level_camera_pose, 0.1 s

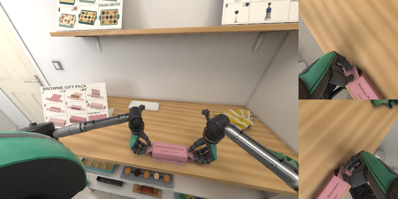R 209 488 280, -61 79 8, 78 62 -10, 17, tips 15 31 124, 21 62 125, 4 63 125, -12 58 122, -28 60 109. L -22 488 315, 61 79 -10, 78 -62 -13, 15, tips 15 -31 125, 21 -60 125, 4 -62 125, -13 -63 122, -27 -65 109. Base. Head 28 30. Camera 534, -1 53 85, 100 2 0
R552622320439579508578562490017t500500500i500500500m500500500r500500500l500500500 L495622329561579490578438487015t500500500i500500500m500500500r500500500l500500500 B500500500 E500500

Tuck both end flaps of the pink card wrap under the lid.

R555622320437577508577564490017i500499499m500500501 L492622329562578489577437487015i499497501m500503499l499500500 E499500
